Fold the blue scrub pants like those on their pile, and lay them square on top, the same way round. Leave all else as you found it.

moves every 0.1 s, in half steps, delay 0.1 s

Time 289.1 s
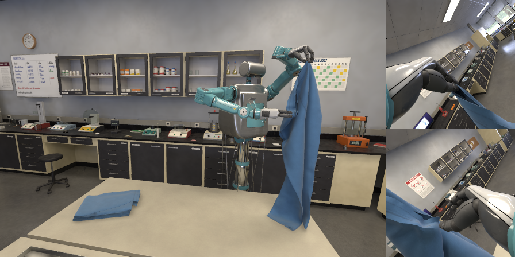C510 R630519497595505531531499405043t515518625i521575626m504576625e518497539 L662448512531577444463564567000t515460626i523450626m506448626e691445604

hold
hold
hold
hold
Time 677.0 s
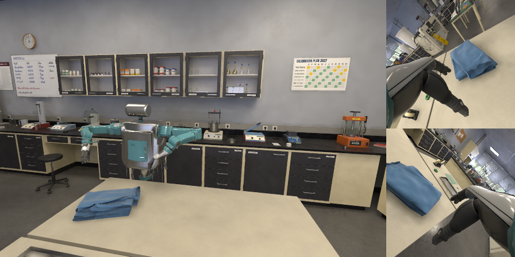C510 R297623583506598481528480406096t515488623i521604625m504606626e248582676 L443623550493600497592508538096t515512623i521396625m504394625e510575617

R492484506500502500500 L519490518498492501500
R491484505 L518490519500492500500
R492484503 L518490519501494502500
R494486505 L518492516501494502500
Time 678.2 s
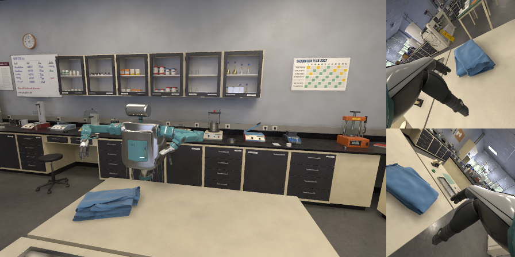C510 R294617585506598481527480406096t515488623i521604625m504606626e249580680 L451619558491599495588510547096t515512623i521396625m504394625e515582630

hold
hold
hold
hold
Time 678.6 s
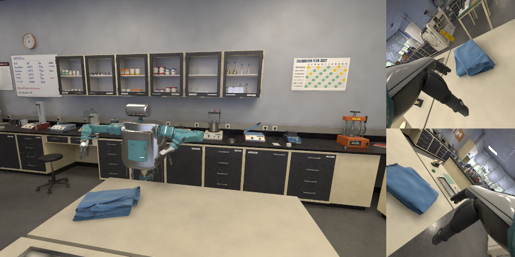C510 R294617585506598481527480406096t515488623i521604625m504606626e248580680 L451619558491600495588510547096t515512623i521396625m504394625e515582630

hold
hold
hold
hold
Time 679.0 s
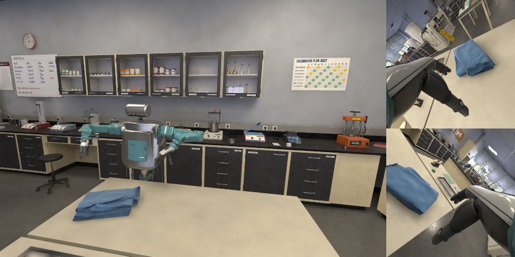C510 R294617585505598481527480406096t515488623i521604625m504606626e248580680 L451619558491600495588510547096t515512623i521396625m504394625e515582630

done
